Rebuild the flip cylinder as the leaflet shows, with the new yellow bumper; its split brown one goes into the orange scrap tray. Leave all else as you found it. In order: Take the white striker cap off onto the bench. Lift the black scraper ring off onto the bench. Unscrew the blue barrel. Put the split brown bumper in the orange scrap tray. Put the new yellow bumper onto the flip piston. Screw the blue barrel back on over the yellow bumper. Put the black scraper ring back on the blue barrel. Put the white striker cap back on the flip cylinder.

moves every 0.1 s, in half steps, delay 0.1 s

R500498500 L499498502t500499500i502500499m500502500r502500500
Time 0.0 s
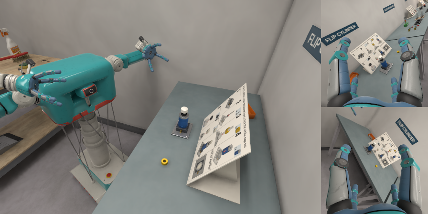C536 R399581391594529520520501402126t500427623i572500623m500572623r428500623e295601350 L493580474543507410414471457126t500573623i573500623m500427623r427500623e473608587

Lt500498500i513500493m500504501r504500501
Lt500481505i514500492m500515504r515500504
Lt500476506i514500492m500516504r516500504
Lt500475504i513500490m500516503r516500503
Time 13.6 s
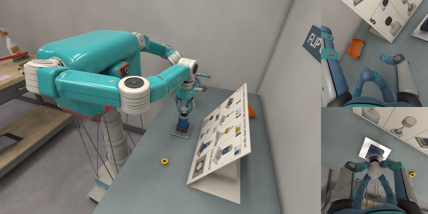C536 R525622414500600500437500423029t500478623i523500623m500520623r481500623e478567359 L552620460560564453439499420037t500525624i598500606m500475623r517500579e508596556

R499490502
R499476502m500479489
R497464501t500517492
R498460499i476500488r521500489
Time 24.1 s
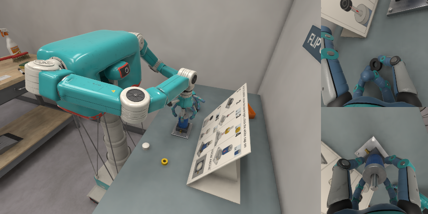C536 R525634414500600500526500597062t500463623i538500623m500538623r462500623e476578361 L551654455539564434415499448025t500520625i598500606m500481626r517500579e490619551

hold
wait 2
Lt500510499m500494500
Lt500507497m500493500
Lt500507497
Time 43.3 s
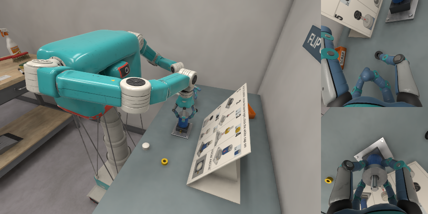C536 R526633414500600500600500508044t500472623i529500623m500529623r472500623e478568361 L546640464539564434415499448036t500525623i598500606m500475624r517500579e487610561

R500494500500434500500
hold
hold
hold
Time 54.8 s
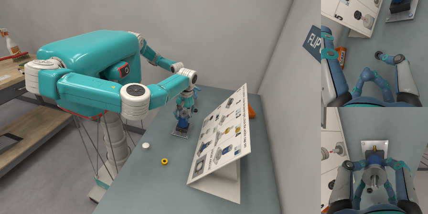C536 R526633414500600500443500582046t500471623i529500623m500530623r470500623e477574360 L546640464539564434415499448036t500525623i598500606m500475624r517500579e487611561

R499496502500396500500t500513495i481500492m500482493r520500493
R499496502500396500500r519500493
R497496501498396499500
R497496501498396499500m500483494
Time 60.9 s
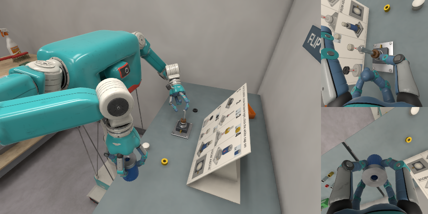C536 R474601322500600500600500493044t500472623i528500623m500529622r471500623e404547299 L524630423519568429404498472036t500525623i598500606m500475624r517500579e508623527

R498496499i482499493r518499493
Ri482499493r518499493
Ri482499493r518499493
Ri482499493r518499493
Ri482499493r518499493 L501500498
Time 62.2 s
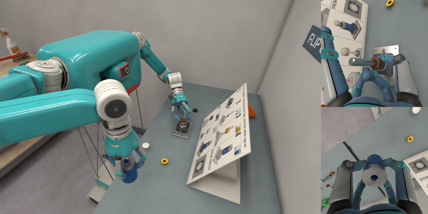C536 R474601322500600500600500493044t500472623i528500623m500529622r471500623e404547299 L527639414519568430404498473036t500525623i598500606m500475624r517500579e507626519

Ri482498493r518498493
Ri482498493r518498493 L499498502
Ri482498493r518498493
Ri482498493r518498493
Ri482498493m499483494r518498494 Lt500495500m500505500
Ri482498493m499483494r518498494 Lm500505501
Ri482498493r518498493 Lm500505500
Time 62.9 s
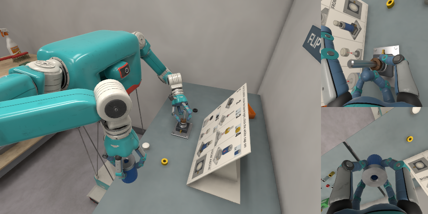C536 R474601322500600500600500493044t500472623i528500623m500529622r471500623e404547299 L527639414519568429404498473030t500521623i598500606m500478624r517500579e507626519

Ri482498493r518498493 Lm500506499
Ri482498493r518498493 Lm500506499
Ri482498493r518498493 Lm500506499
Ri482498493r518498493 Lm500507499
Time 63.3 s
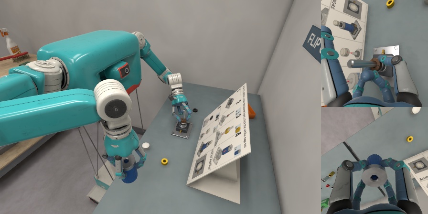C536 R474601322500600500600500493044t500472623i528500623m500529622r471500623e404547299 L527639414519568429404498472025t500521624i598500606m500482624r517500579e507626519

Ri482498493r518498493 Lm500508498
Ri482498493r518498493 Lt500497499m500509497
Ri482498493r518498493 Lt500496498m500509496
Ri482498493r518498493 Lt500495497m500508496
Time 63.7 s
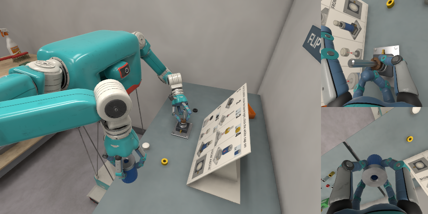C536 R474601322500600500600500493044t500472623i528500623m500529622r471500623e404547299 L527639414519568429404498472024t500521624i598500606m500484624r517500579e507626519

Ri482498493m499483494r518498494 Lt500493497m500506497
Ri482498493m499483494r518498494
Ri482498493r518498493 L498494499
Ri482498493r518498493 L498476499
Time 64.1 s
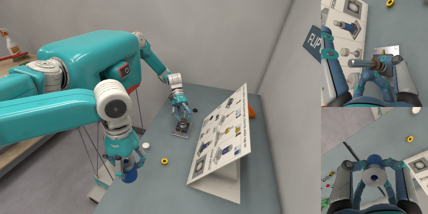C536 R474601322500600500600500493044t500472623i528500623m500529622r471500623e404547299 L527639414519568430404498472023t500520623i598500606m500483624r517500579e507626519

Ri482498493r518498493 L499454502
Ri482498493r518498493 L499438502
Ri482498493r518498493 L497430501e527482479
Ri482498493r518498493 L497424501e528480475
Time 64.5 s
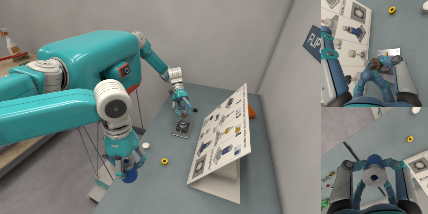C536 R474601322500600500600500493044t500472623i528500623m500529622r471500623e404547299 L527627414519568429404498472023t500520623i598500606m500483624r517500579e512622516

Ri482498493r518498493 L498428504
Ri482498493r518498493 L511440520500496500500
Ri482498493r518498493 L526456542502490501500
Ri482498493m499483494r518498494 L542484564504484502500
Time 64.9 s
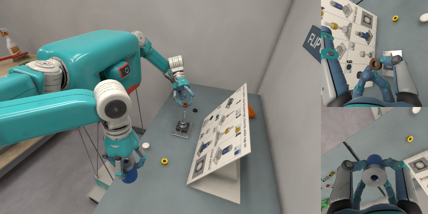C536 R474602322500600500600500493044t500472623i528500623m500529622r471500623e404547299 L530614418521569431405498469023t500520623i598500606m500483624r517500579e518617516

Ri482498493m499483494r518498494 L555508579503478503500e481498568
Ri482498493r518498493 L564520584503476503500e471500572
Ri482498493r518498493 L570520580504476502500e474496565
Ri482498493r518498493 L577522575504474502500
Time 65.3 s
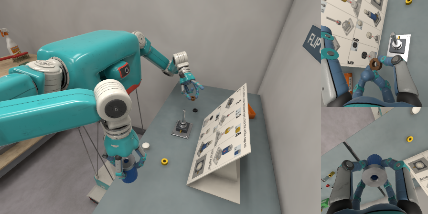C536 R474601322500600500600500493044t500472623i528500623m500529622r471500623e404547299 L544618436531571437412497453023t500520623i598500606m500483624r517500579e513616530

Ri482498493r518498493 L580522567503472503500
Ri482498493r518498493 L586522559503472503500
Ri482498493r518498493 L592522555503472503500
Ri482498493r518498493 L594524545503472503500e506496496
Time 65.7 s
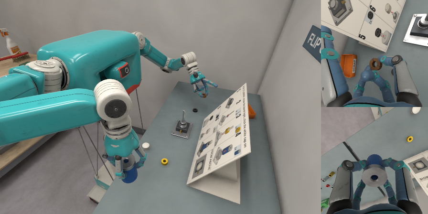C536 R474601322500600500600500493044t500472623i528500623m500529622r471500623e404547299 L563623449541573446423496436023t500520623i598500606m500483624r517500579e511614537

Ri482498493r518498493 L598522536506472502500e514498482
Ri482498493r518498493 L601522524506472502500
Ri482498493r518498493 L603522514503472503500
Ri482498493m499483494r518498494 L604522506503472503500
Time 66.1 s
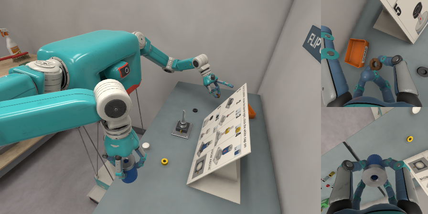C536 R474601322500600500600500493044t500472623i528500623m500529622r471500623e404547299 L586629456549576458439496421023t500520623i598500606m500483624r517500579e517612531

Ri482498493m499483494r518498494 L605520500504472502500
Ri482498493m499483493r518498493 L605520489504474502500e542482424
Ri482498493m499483493r518498493 L604520482503476503500e542476414
Ri482498493r518498493 L600518476501476503500e542466407
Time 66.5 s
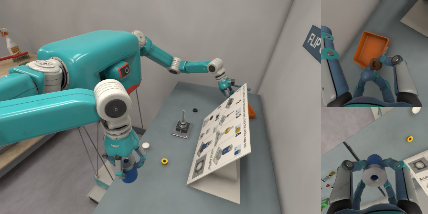C536 R474601322500600500600500493044t500472623i528500623m500529622r471500623e404547299 L609635454554579470455497411023t500520623i598500606m500483624r517500579e526607515

Ri482498493m499483494r518498494 L590514474502478501500
Ri482498493m499483494r518498494 L569510476502484501500
Ri482498493m499483494r518498493 L547506481502488501500e527452444
Ri482498493m499483494r518498493 L526502491
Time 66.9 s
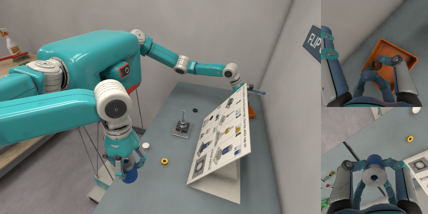C536 R474602322500600500600500493044t500472623i528500623m500529622r471500623e404547299 L625639450556580479467498406023t500520623i598500606m500483624r517500579e533597498

Ri482498493m499483494r518498493 L510496498501498498500
Ri482498493m499483494r518498493
Ri482498493m499483494r518498494
Ri482498493m499483494r518498494
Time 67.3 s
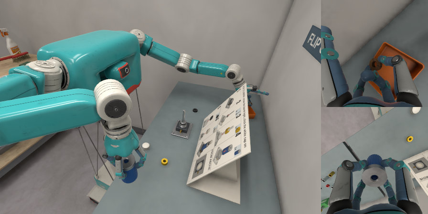C536 R474601322500600500600500493044t500472623i528500623m500529622r471500623e404547299 L627638449557580480468498405023t500520623i598500606m500483624r517500579e534596497

Ri482498493m499483494r518498493
Ri482498493m499483494r518498493 L497500501
Ri482498493m499483494r518497493 L491516500
Ri482497493m499483494r518497493 L487534499
Ri482497493m499483494r518497493 L490544498
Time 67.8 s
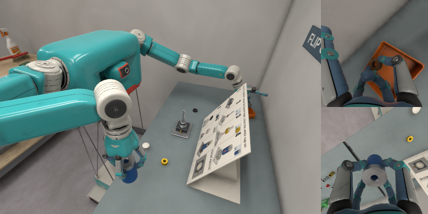C536 R474601322500600500600500493044t500472623i528500623m500529622r471500623e404547299 L625643449557580480468498405023t500520623i598500606m500483624r517500579e533598497

Ri482497493m499483494r518497494 L496548500
Ri482497493m499483494r518497494 L497540501
Ri482497493m499483494r518497493 L497524501e500498496
Ri482497493m499483494r518497493 L499510502e503494499
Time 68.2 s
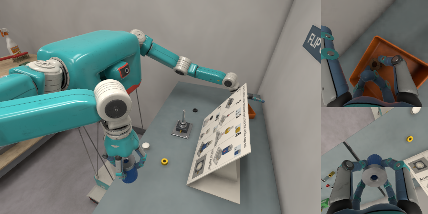C536 R474601322500600500600500493044t500472623i528500623m500529622r471500623e404547299 L625652449557580480468498405023t500520623i598500606m500483624r517500579e532599495

Ri482497493m499483494r518497493 L499502502
Ri482497493m499483494r518497493
Ri482497493m499483494r518497493
Ri482497493m499483494r518497493
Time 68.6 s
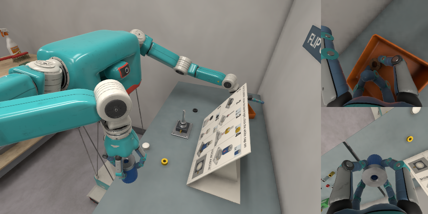C536 R474601322500600500600500493044t500472623i528500623m500529622r471500623e404547299 L625652449557580480468498405023t500520623i598500606m500483624r517500579e532599495

Ri482497493m499483494r518497493
Ri482497493m499483494r518497493 Lt500506500m500495500
Ri482497493m499483494r518497493 Lt500508499
Ri482497493m499483494r518497493
Ri482497493m499483494r518497493 Lt500504500m500495499
Ri482497493m499483494r518497493 Lt500500501
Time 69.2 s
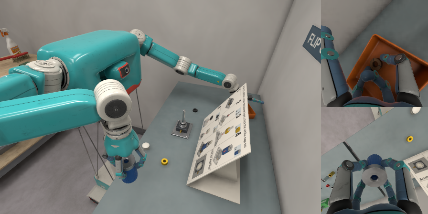C536 R474601322500600500600500493044t500472623i528500623m500529622r471500623e404547299 L625652449557580480468498405035t500527622i598500606m500479624r517500579e532599495

Ri482497493m499483494r518497493 Lt500498501
Ri482497493m499483494r518497493
Ri482497493m499483494r518497493
Ri482497493m499483494r518497493
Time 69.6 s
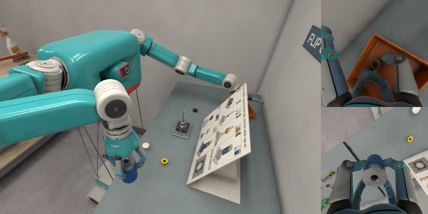C536 R474601322500600500600500493044t500472623i528500623m500529622r471500623e404547299 L625652449557580479468498405036t500525623i598500606m500476623r517500579e532599495

Ri482497493m499483494r518497493
Rt500513495i482497493m499483494r518497493
Ri482497493m499483494r518497493
Ri482497493m499483494r518497493
Ri482497493m499483494r518497493 L499492502
Ri482497493m499483494r518497493 L499470502
Ri482497493m499483494r518497493 L497446501
Ri482497493m499483494r518497493 L496426500
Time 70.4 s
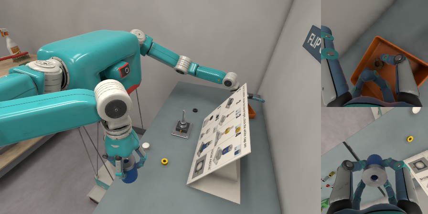C536 R474601322500600500600500493044t500472623i528500623m500529622r471500623e404547299 L625647449557580479468498405036t500525623i598500606m500476623r517500579e533598497

Ri482497493m499483494r518497493 L494412499
Ri482497493m499483494r518497493 L489400495498506499500
Ri482497493m499483494r518497493 L483394493498514499500
Ri482497493m499483494r518497493 L480392491497516497500e511474524
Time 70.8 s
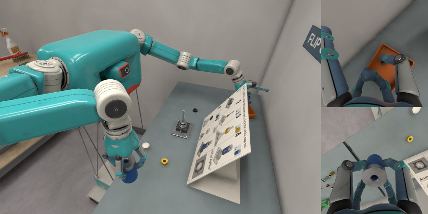C536 R474601322500600500600500493044t500472623i528500623m500529622r471500623e404547299 L623626448556579476464498407036t500525623i598500606m500476623r517500579e536592504

Ri482497493m499483494r518497493 L478392490497516497500e510474517
Ri482497493m499483494r518497493 L478392490496516498500e511466514
Ri482497493m499483494r518497493 L477390488496518498500e513460510
Ri482497493m499483494r518497493 L476390490496518498500e513458506
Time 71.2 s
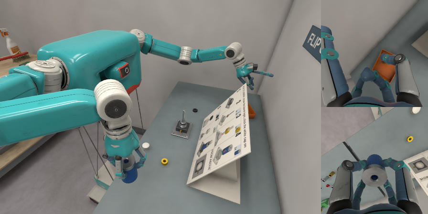C536 R474602322500600500600500493044t500472623i528500623m500529622r471500623e404547299 L619603445554578467452496412036t500525623i598500606m500476623r517500579e538585507

Ri482497493m499483494r518497493 L476392490496516498500e511458500
Ri482497493m499483494r518497493 L468398484497516497500
Ri482497493m499483494r518497493 L456404476497518497500
Ri482497493m499483494r518497493 L440420467496520498500
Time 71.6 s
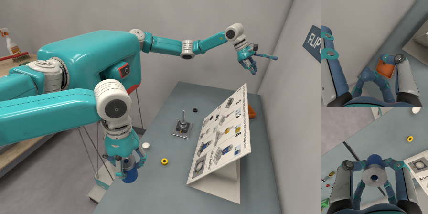C536 R474601322500600500600500493044t500472623i528500623m500529622r471500623e404547299 L612581441551576459441495419036t500525623i598500606m500476623r517500579e540576507

Ri482497493m499483494r518497493 L425438457496520498500
Ri482497493m499483494r518497493 L415464450497518497500e500508491
Ri482497493m499483494r518497493 L410484446496518498500e497520488
Ri482497493m499483494r518497493 L407494444496518498500e497520486
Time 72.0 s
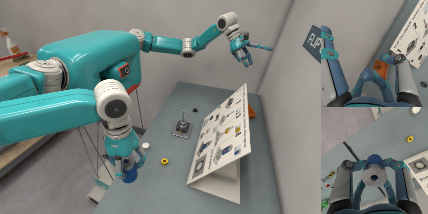C536 R474601322500600500600500493044t500472623i528500623m500529622r471500623e404547299 L594573429546574450430494428036t500525623i598500606m500476623r517500579e540577506

Ri482497493m499483494r518497493 L408496447496516498500e496520483
Ri482497493m499483494r518497493 L406500446496516498500e497520477
Ri482497493m499483494r518497493 L408498445496516498500e497516472
Ri482497493m499483494r518497493 L407498444496518498500e496514468
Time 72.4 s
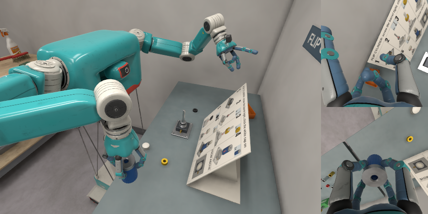C536 R474602322500600500600500493044t500472623i528500623m500529622r471500623e404547299 L574573417540571443422494438036t500525623i598500606m500476623r517500579e539581501

Ri482497493m499483494r518497493 L408496445496518498500e496510463
Ri482497493m499483494r518497493 L407498444498516499500e496508459
Ri482497493m499483494r518497493 L407498444497516497500e495506456
Ri482497493m499483494r518497493 L407498444497516497500e493506451
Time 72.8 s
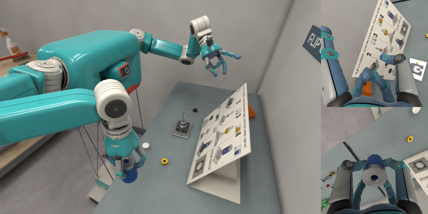C536 R474601322500600500600500493044t500472623i528500623m500529622r471500623e404547299 L554573404534569436415494448036t500525623i598500606m500476623r517500579e538583493

Ri482497493m499483494r518497493 L408498445496516498500e491508450
Ri482497493m499483494r518497493 L408498445496516498500e488506447
Ri482497493m499483494r518497493 L407500444496518498500
Ri482497493m499483494r518497493 L410506446496518498500
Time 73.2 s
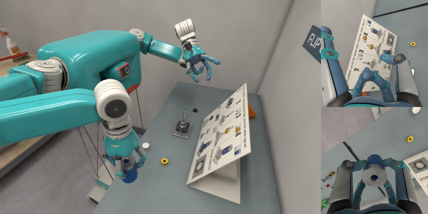C536 R474601322500600500600500493044t500472623i528500623m500529622r471500623e404547299 L534573392527567431409494459036t500525623i598500606m500476623r517500579e536583481

Ri482497493m499483494r518497493 L411520448496518498500
Ri482497493m499483494r518497493 L422542453497518497500
Ri482497493m499483494r518497493 L431564459496520498500e474550480
Ri482497493m499483494r518497493 L449582471496520498500e475566502
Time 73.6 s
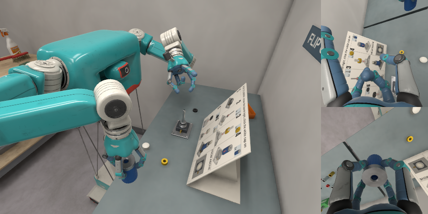C536 R474602322500600500600500493044t500472623i528500623m500529622r471500623e404547299 L516582381518565426404495472036t500525623i598500606m500476623r517500579e531589473

Ri482497493m499483494r518497493 L467594481494518498500e475568522
Ri482497493m499483494r518497493 L478600486494518498500e477568534
Ri482497493m499483494r518497493 L481602489496518498500e476562535
Ri482497493m499484494r518497493 L482604490496516498500e474558535
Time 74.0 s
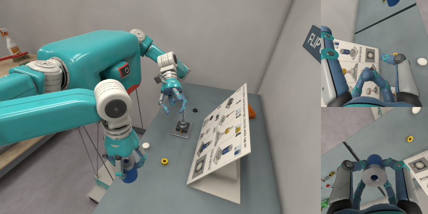C536 R474602322500600500600500493044t500472623i528500623m500529622r471500623e404547299 L510604377508563423401496486036t500525623i598500606m500476623r517500579e526604479

Ri482497493m499484494r518497493 L484602491497516497500e473552532
Ri482497493m499484494r518497493 L484606491497516497500e472546529
Ri482497493m499483494r518497493 L482602490496516498500e474540526
Ri482497493m499484494r518497493 L482600490496514498500
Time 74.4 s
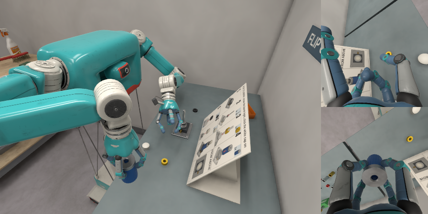C536 R474601322500600500600500493044t500472623i528500623m500529622r471500623e404547299 L506628375500561421400498498036t500525623i598500606m500476623r517500579e520614485

Ri482497493m499484494r518497493 L484590491496514498500
Ri482497493m499484494r518497493 L488570493498512499500
Ri482497493m499484494r518497493 L491550496498508499500
Ri482497493m499484494r518497493 L494526498
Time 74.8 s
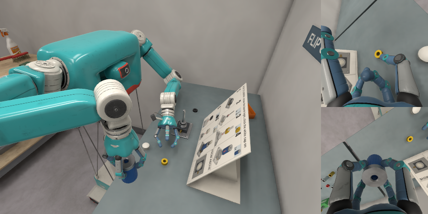C536 R474601322500600500600500493044t500472623i528500623m500530622r471500623e404547299 L503644373494559420400499507036t500525623i598500606m500476623r517500579e517618487

Ri482497493m499484494r518497493 L498508499
Ri482497493m499484494r518497493 L497500501
Ri482497493m499484494r518497493
Ri482497493m499484494r518497493
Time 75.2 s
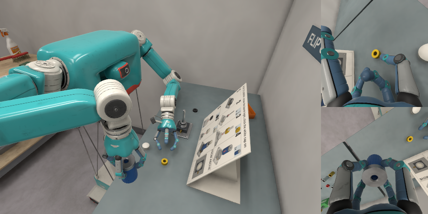C536 R474601322500600500600500493044t500472623i528500623m500530622r471500623e404547299 L503646373493559420400499507036t500525623i598500606m500476623r517500579e516619487

Ri482497493m499484494r518497493
Ri482497493m499484494r518497493 L499498497
Ri482497493m499484494r518497493 L496510485
Ri482497493m499484494r518497493 L493522471
Ri482497493m499484494r518497493 L493526466
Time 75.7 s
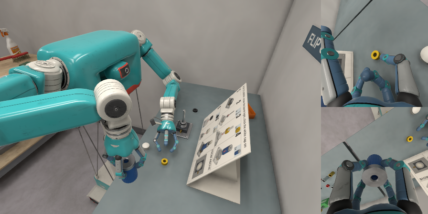C536 R474601322500600500600500493044t500472623i528500623m500530622r471500623e404547299 L503648369493559420400499507036t500525623i598500606m500476623r517500579e515619484

Ri482497493m499484494r518497493 L494522469
Ri482497493m499484494r518497493 L496518474
Ri482497493m499484494r518497493 L498514480
Ri482497493m499484494r518497493 L497508486
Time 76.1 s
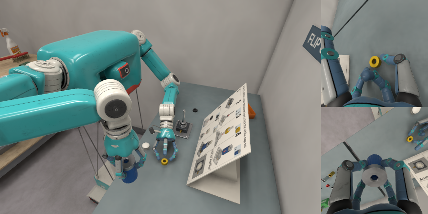C536 R474601322500600500600500493044t500472623i528500623m500530622r471500623e404547299 L502653363493559420400499507036t500525623i598500606m500476623r517500579e513619478

Ri482497493m499484494r518497493
Ri482497493m499484494r518497493 L498498499
Ri482497493m499484494r518497493
Ri482497493m499484494r518497493
Ri482497493m499484494r518497493
Ri482497493m499484495r518497494 Lt500495500m500505501
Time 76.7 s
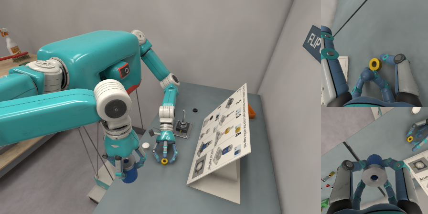C536 R474601322500600500600500493044t500472623i528500623m500530622r471500623e404547299 L502654362493559420400499507036t500525623i598500606m500476623r517500579e512619477

Ri482497493m499484495r518497494
Ri482497493m499484494r518497493
Ri482497493m499483494r518497493 Lm500506499
Ri482497493m499483494r518497493 Lm500506499
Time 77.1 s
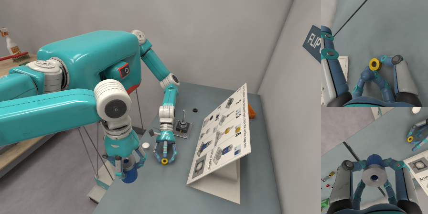C536 R474601322500600500600500493044t500472623i528500623m500530623r471500623e404547299 L502654362493559420400499507027t500521623i598500606m500480624r517500579e512619477

Ri482497493m499483494r518497493 Lt500499500m500506499
Ri482497493m499483494r518497493 Lt500498500m500507498
Ri482497493m499483494r518497493 Lt500497500m500508497
Ri482497493m499483494r518497493 Lt500495500m500509497
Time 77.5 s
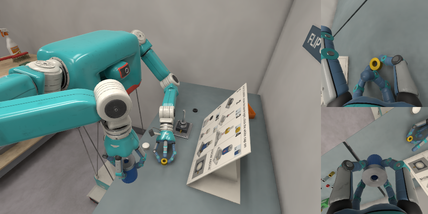C536 R474601322500600500600500493044t500472623i528500623m500530623r471500623e404547299 L502654362493559420400499507025t500522624i598500606m500484624r517500579e512619477

Ri482497493m499483494r518497493 Lt500494499m500509496
Ri482497493m499483494r518497493 Lt500492497m500509496
Ri482497493m499483494r518497493 Lt500491495
Ri482497493m499483494r518497493
